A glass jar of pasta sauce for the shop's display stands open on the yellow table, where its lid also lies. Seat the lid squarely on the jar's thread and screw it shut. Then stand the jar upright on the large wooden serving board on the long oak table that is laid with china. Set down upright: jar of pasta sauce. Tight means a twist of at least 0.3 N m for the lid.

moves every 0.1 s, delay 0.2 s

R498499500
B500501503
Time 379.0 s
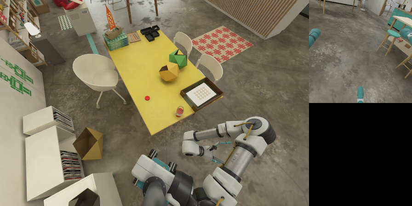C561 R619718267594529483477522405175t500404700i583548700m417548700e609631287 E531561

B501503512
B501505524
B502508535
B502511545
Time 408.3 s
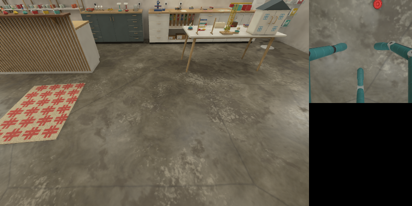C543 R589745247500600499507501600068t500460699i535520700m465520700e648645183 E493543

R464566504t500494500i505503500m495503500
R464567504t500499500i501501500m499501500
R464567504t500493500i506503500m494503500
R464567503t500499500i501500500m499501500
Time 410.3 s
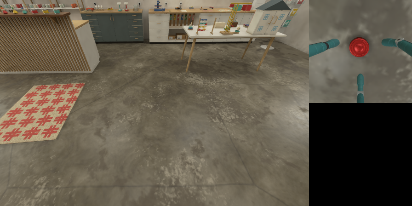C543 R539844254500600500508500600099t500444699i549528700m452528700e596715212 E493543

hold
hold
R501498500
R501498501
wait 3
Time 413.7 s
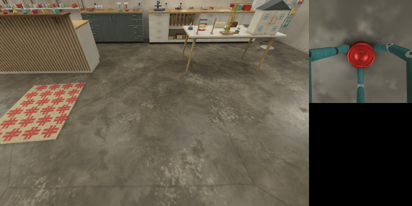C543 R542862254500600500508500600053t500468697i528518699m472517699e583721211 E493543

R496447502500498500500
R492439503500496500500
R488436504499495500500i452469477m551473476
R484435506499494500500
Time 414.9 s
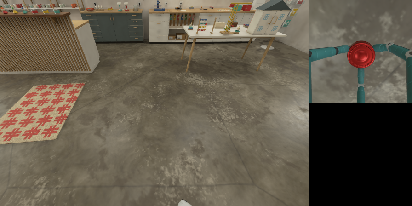C543 R529806260500600501491499600053t500468697i529518699m473517699e604702221 E493543

R481435508499492500500i450471476m550474476
R481435508499493500500
R481435508499493499500
R481435508500492499500
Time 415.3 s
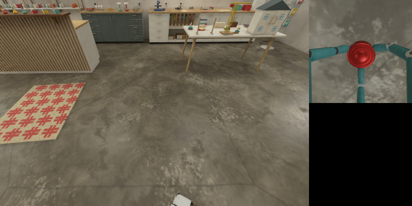C543 R523784263500600501482499598053t500468697i529518699m473517699e604695227 E493543

R481435508500492500500
R481435508500492500500
R481435508500493500500t500534490m551474476
R480435508500493499500
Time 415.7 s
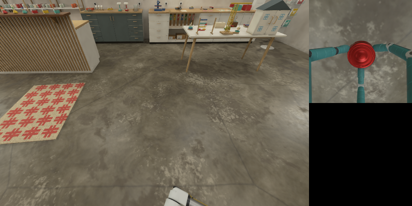C543 R517761266500600501473499596053t500469697i529518699m473517699e601687235 E493543

R480435508500493499500
R481435508499492499500e482457527
R481435508499492500500e484447527
R481434508500492500500e485440524
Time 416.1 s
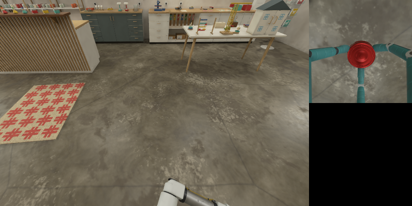C543 R510739269500600501465499594053t500468697i529518699m473517699e595679243 E493543

R481435507500493500500e484441520
R481435508500493500500e483442516
R481435508500493500500e482442512
R481437508500493500500e481447509
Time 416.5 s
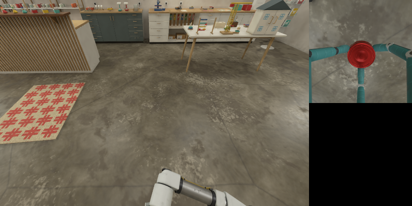C543 R504716272500600501456500590053t500468697i529518699m473517699e589659252 E493543

R482440507500493500500e482448506
R485450505499494500500i449472476m551475476e484459503
R489460504500495500500
R493475502
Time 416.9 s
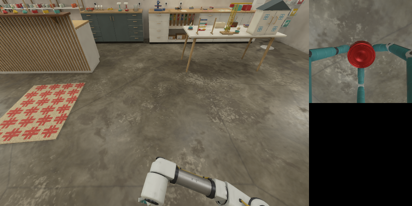C543 R498695276500600500448500586053t500468697i529518699m473517699e583639256 E493543

hold
hold
Rt500533491m552476476
hold
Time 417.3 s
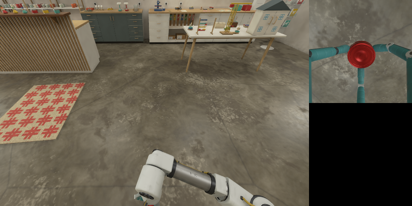C543 R495685277500600500445500583053t500469697i529519699m473517699e579631257 E493543

hold
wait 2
R499499499
hold
hold
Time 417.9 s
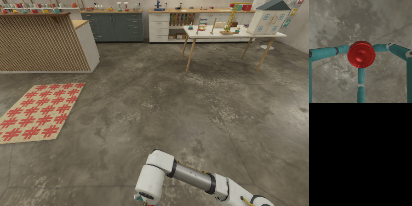C543 R495685277500600500445500583053t500468698i529518699m473517699e579631256 E493543

R499497498
R499493498e499500499
R499486498501500500500e498495496
R499479498e498489492
R499473498e497481489
R499469498501500500500e497476487
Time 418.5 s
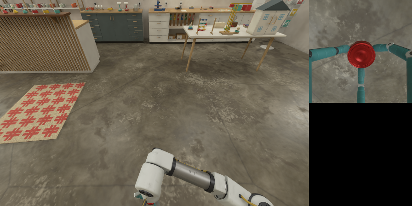C544 R494685280500600501445499583053t500468698i529518699m473517699e579633259 E493543

R499465498e496473487
R500465498e496473487
R500468499e497474487
R500472499t500532491i449472475e497474487
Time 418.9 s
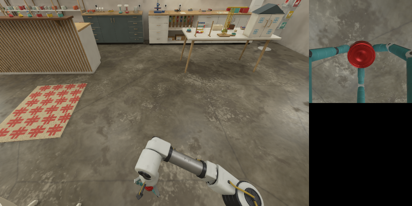C543 R493688295500600502445498583053t500468698i529518699m473517699e576638270 E493543

R499474499e497475487
R499474499501500500500e496474487
R499473499e496474487
R499473499e496474487
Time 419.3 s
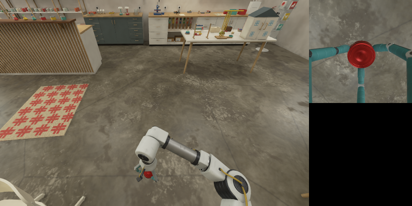C543 R491691310500600502445499583053t500468698i529518699m473517699e573642281 E493543

R499473499e496474487
R499475499e496474487
R499474499e495473487
R499472499e495472487
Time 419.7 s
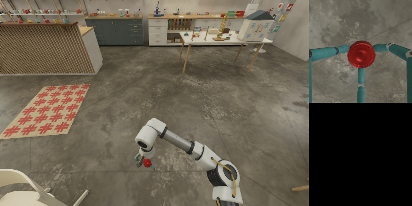C543 R489694326500600502445498583053t500468698i529518699m473517699e570644291 E493543

R499472499500500500500e494472488
R500475499e495475489
R500477500t501531492i448473475m552477476e495476489
R500476500e494475489
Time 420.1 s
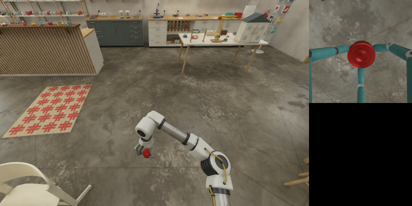C543 R488697340500600502445498583053t500468698i529518699m473517699e566646302 E493543

R499474499500500500500e493473489
R499475499e493474489
R499476500e493474490
R499479500e494476490
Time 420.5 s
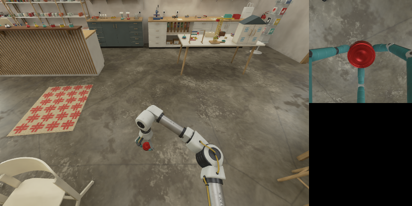C543 R486700354500600501445499583053t500468698i529518699m473517699e563648311 E493543

R499483499500500500500e494480492
R499490499e495488495
R499496500499500500500e496495498
hold
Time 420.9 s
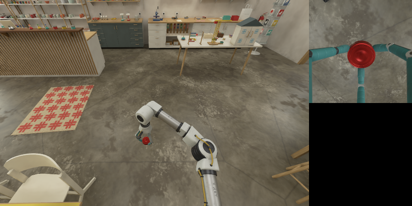C543 R485703366500600501445499583053t500468698i529518699m473517699e560649319 E493543

hold
hold
hold
hold
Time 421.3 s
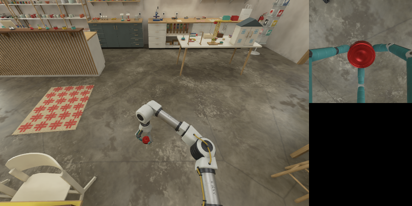C543 R485705367500600500445500583053t500468698i529518699m473517699e559649320 E493543

hold
B500500502
B500500506
B500500511
Rt501530492i448473474 B500500517
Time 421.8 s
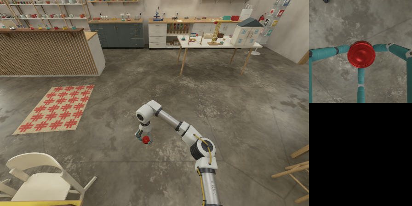C543 R485704367500600500445500583053t500468698i529518699m473517699e559649320 E493543

B500500524
B500500529
B500500534
B500500540
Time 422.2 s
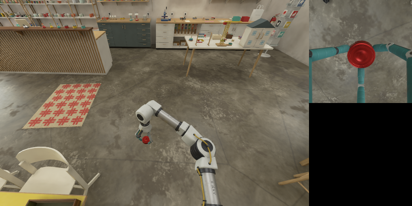C543 R485704367500600500445500583053t500468698i529518699m473517699e560648319 E493543

B500500546
B500500550
B500500554
B500500559
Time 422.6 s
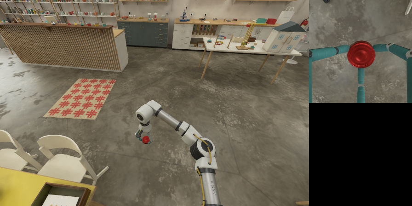C543 R485704367500600500445500583053t500468698i529518699m473517699e561648318 E493543

B500500563
B500500567
B500500570
B500500573
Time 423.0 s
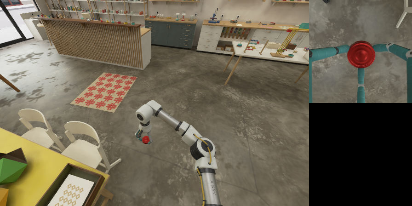C543 R485704367500600500445500583053t500468698i529518699m473517699e561648318 E493543

B500500576
B500500579
B500500581
Rt501529493i447473474m552478476 B500500582
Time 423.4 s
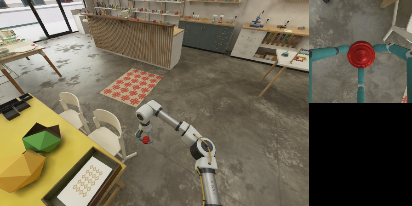C543 R485704367500600500445500583053t500468698i529518699m473517699e562648318 E493543

B500500583
B500500584
B500500584
B500500584
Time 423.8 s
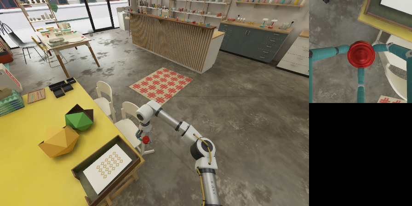C543 R485704367500600500445500583053t500468699i529518699m473517699e562648318 E493543

B500500583
B500500582
B500500581
B500500580
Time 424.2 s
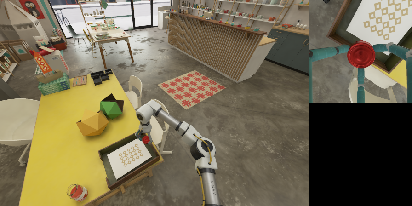C543 R485704367500600500445500583053t500468699i529518699m473517699e562648318 E493543

B500500578
B500500575
B500500572
B500500569
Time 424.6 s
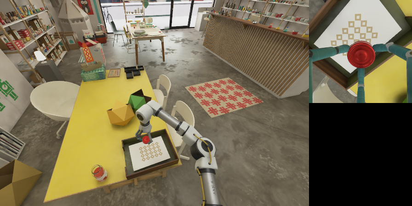C543 R485704367500600500445500583053t500468699i529518699m473517699e562648318 E493543

B500500565
B500500561
Rt501529492i447475474 B500500557
B500500553
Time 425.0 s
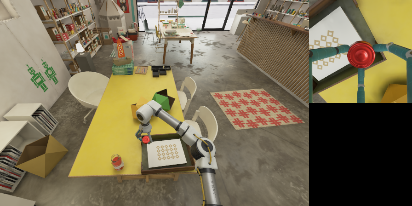C543 R485704367500600500445500583053t500468699i529518699m473517699e562648318 E493543

B500500548
B500500543
B500500537
B500500532
